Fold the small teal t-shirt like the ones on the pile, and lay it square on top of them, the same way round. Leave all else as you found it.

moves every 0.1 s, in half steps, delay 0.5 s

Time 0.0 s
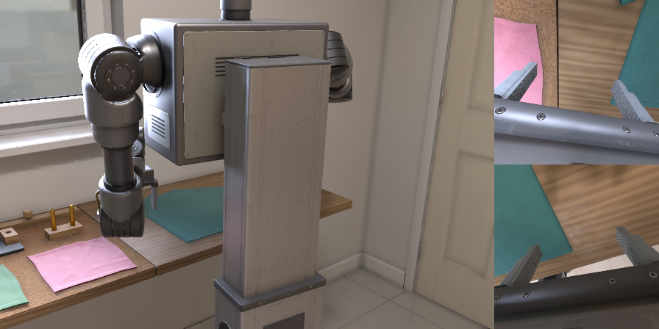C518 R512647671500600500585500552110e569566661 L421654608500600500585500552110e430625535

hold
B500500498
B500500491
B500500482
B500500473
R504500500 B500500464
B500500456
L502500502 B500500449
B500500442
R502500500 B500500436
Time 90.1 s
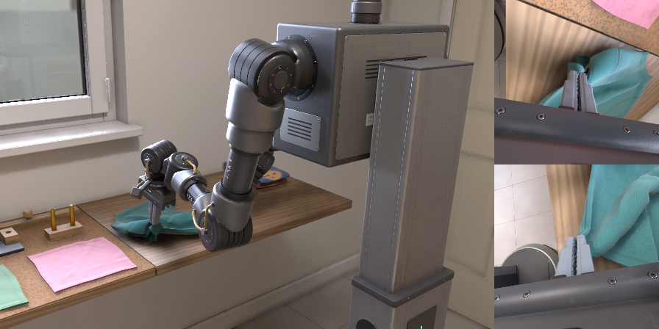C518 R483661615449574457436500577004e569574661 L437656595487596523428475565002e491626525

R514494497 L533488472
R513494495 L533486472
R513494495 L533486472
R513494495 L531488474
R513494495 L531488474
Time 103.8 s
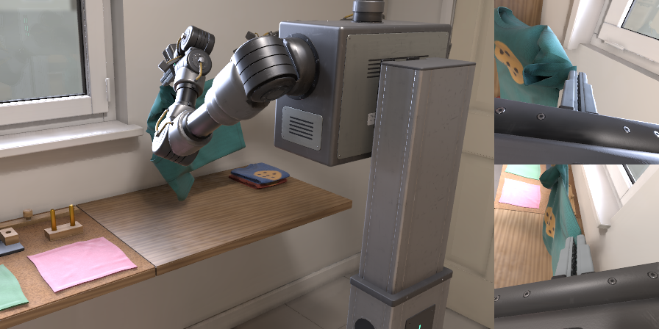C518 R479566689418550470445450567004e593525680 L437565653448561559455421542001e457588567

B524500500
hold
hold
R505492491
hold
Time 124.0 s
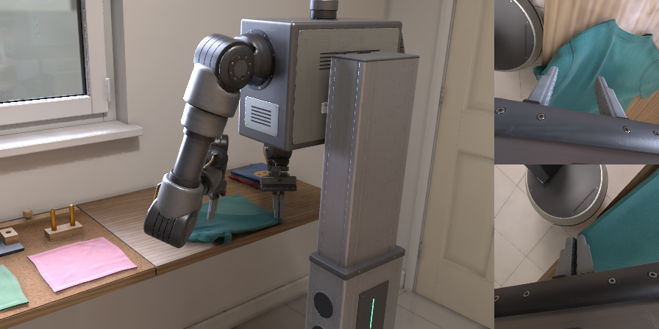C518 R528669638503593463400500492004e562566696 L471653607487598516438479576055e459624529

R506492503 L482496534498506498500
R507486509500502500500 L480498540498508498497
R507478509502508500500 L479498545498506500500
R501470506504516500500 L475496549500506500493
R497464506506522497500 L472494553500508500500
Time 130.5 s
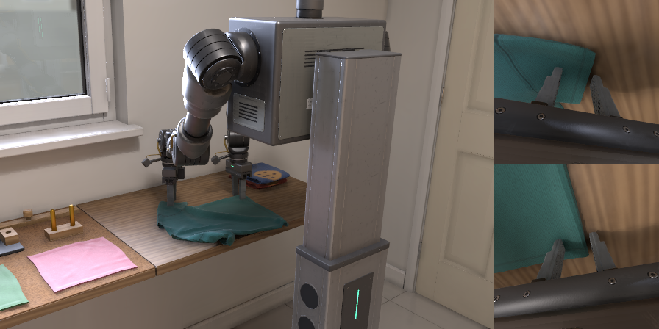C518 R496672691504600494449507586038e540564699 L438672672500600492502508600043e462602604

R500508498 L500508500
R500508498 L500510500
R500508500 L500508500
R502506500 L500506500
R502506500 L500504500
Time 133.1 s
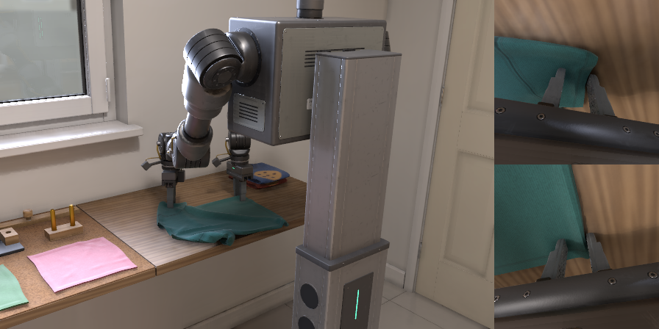C518 R497674690503600494449507586030e541565699 L438674671500600493502507600032e462604602

L499504494498500500497
R502504498500500500497 L500504496500500500497
L500504498500500500497
R500504500500500500497 L500504500500500500497
L500504500
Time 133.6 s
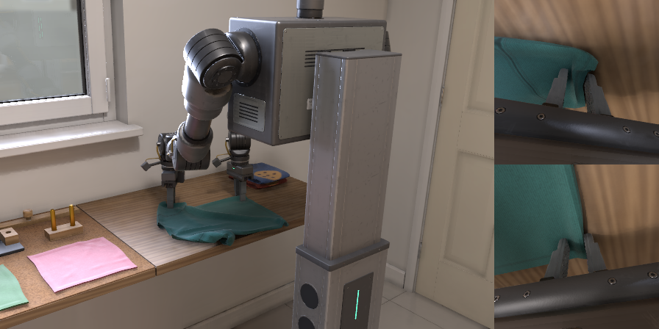C518 R497674689504600494449507586021e541566699 L438674670500600493501507600025e462605601

hold
hold
hold
hold
hold
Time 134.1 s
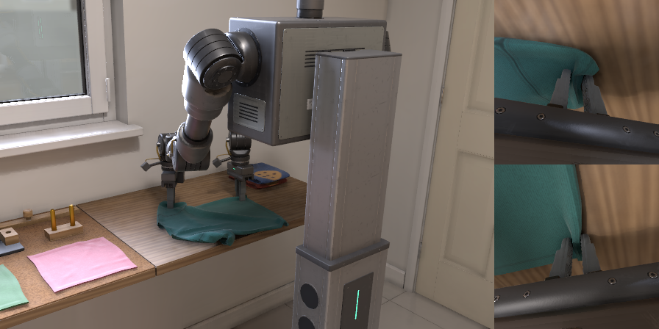C518 R497674689504600494449507586015e541566699 L438674669500600493501507600019e462605601

R500502500500500500497 L500504500500500500497
R500502500500500500508
R500504500500500500507 L500502498
R502504498500500500508 L500504496500500500497
R502502498500500500507 L500504496
R502504498500500500508 L500504496500500498497
R502504498500500500507 L500502496
R502502498 L500504496500500500497
R502502498500500500507 L500504496
L500504496500500500497
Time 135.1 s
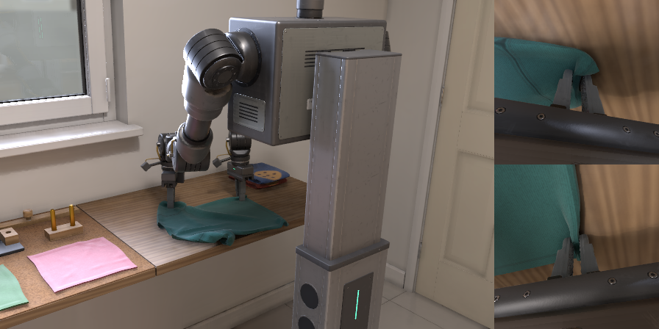C518 R497674689504600494449507586011e541566699 L438674669500600493501507600014e462606600

R502504500500500500507 L499504494
hold
R502502500500500500507 L500502498
hold
R500504500500500500507
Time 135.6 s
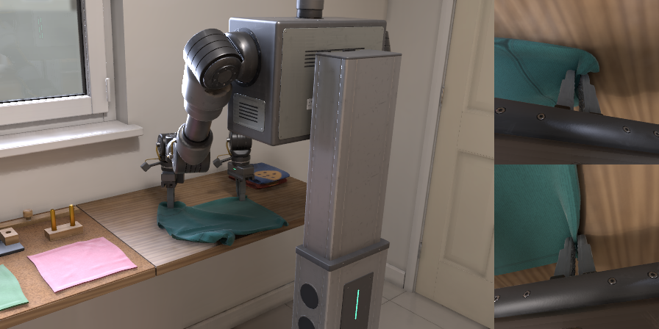C518 R498674688504600494449507586006e542566699 L438674668500600493501507600008e463606599

L500504498
hold
R500502500
L500502500
hold
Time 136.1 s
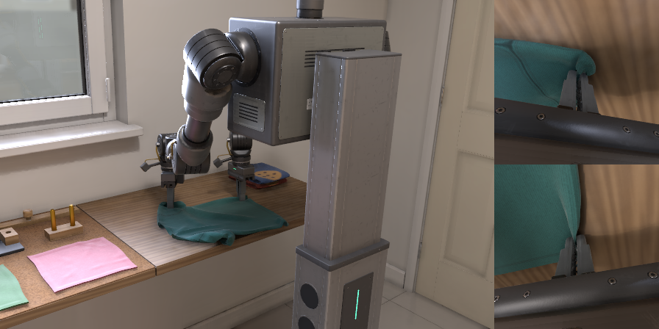C518 R498674688503600494449507586004e542566700 L438674667500600493501507600004e463607599

R500504500 L500504500
hold
R500502500
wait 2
L500502498
R500500500 L500498498
L500494498
R502498500 L502490500
R502496498 L502488500
R502494498 L502488500
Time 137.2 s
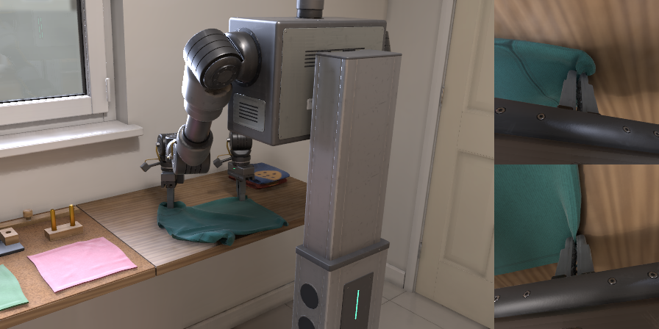C518 R498674688503600494449507586004e542566699 L438674667500600493501507600004e463607599

L502490498
R500496500 L502490498
R500496500 L502488498
R500494498 L502488496
L504488496
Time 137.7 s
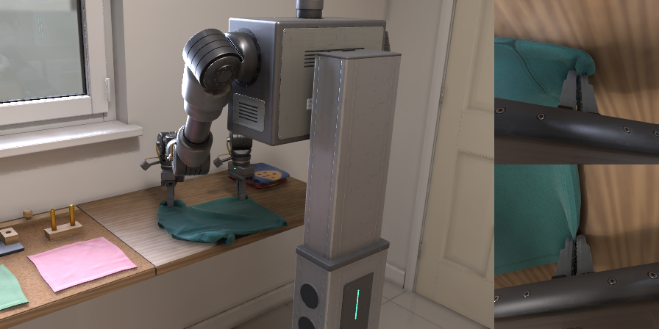C518 R498673688503600494449507586004e542565700 L439672667500600493501507600004e463607598

R502496498 L504488496
R502496498 L504486496500498502500
R502494498 L504488496
R500496498502500502500 L504488496502498500500
R502496498 L501490494502496500500
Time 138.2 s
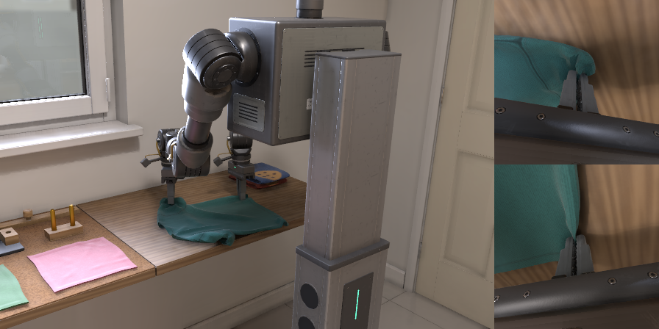C518 R498672688503600494449507586004e543565700 L439669666500600493501507600004e463608597

R502496498504500502500 L503490494502494500500
R502496498 L503490494502494502500
R502496498504500502500 L504488496502494502500
R502496498 L503488494502496502500
R502494498502500504500 L505490493502496502500
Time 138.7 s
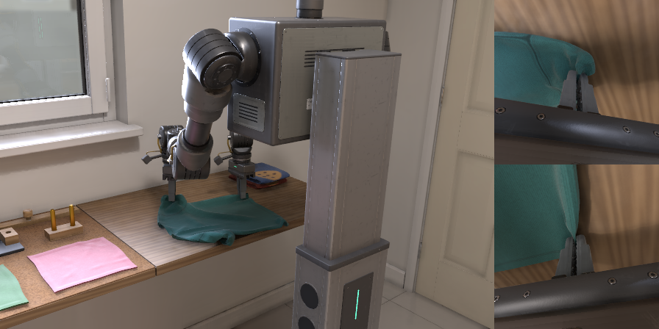C518 R498671687503600495449506586004e543564701 L440666666500600493500507600004e463610595

R502496500502500502500 L504492496
L502496498500498500500
hold
hold
hold
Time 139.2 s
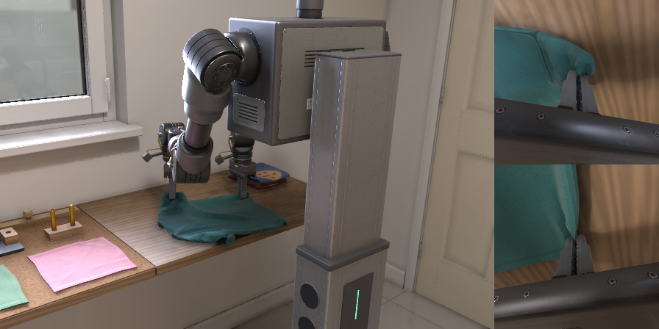C518 R499670687502600498449503586004e544563701 L441664664499600495495505600004e464612592

L502496498502498500500
R502496496504498504500 L507484491504490502500
R501490494511498507500 L512472485508484503500
R503488492513498509500 L518466478509480505500
R507488491511500509500 L519470472509480505500
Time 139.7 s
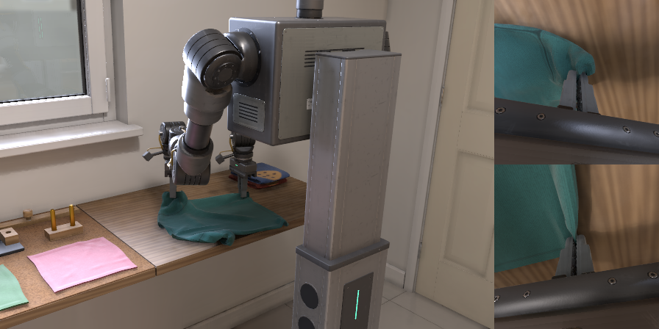C518 R499670687501600499449502586004e545563702 L441663663499600496494504600004e464612592

R509490491511500507500 L521474472508480503500
R507490493511500507500 L519478472508482503500
R507490491513498507500 L521478472508482503500
R507492489513498507500 L521480470509482505500
R507492487511498507500 L525482469508480503500
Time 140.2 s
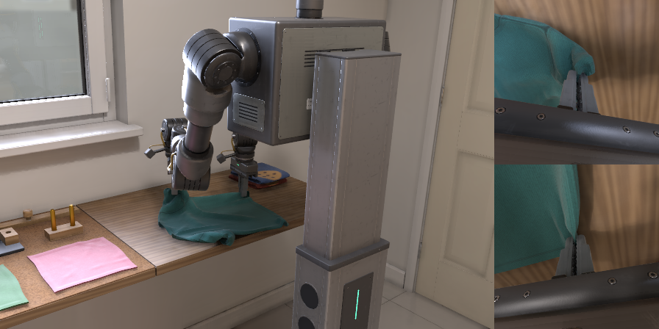C518 R499668686497600504448495585004e546562703 L443658661497600500485499599004e464615587

R506494485511498507500 L525486467506480503500
R509494487511500507500 L525490467506482503500
R509496489511500509500 L525492467509482505500
R507496489511500509500 L523494469509480505500
R507496487513498507500e491506495 L523498469508480503500
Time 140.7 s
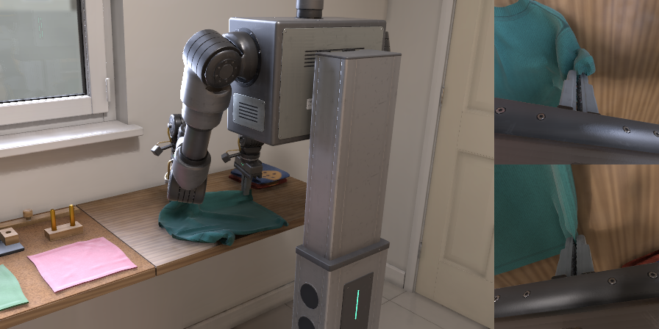C518 R501666684491599514448483584004e548562704 L448652654493599507469491595004e462620577

R507498487513498507500e487504493 L525502469508482503500
R507498489513498507500 L523506469508482503500
R507500489511500507500 L521508470506480503500
R507502489511500507500 L519510472506480503500
R507504489511500507500 L519512472509482505500
